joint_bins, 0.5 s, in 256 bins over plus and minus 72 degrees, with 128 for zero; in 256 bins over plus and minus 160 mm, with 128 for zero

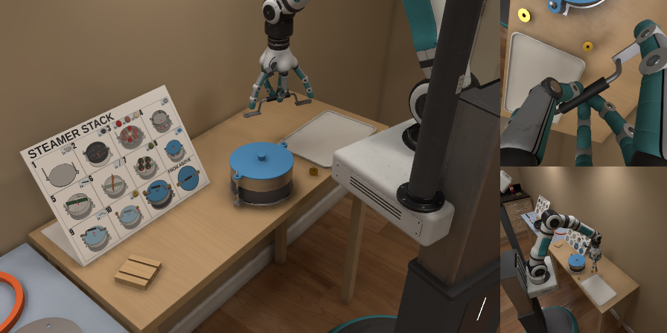R joints -11 20 111 0 49 25, 539 90 1072, 0 0 -100, 97 -24 0, 11, tips 0 -14 147, 89 -29 145, 7 11 146, -7 11 146, -89 -29 145. Torso joints 774. Base. Camera -522 874 1763, 68 -44 -58, -55 -83 -2

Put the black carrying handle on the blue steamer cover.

104 118 144 128 122 117 1 128 128 128 128 128 128 129 127 128 128 128 128 128 128 128 128 128 128 128
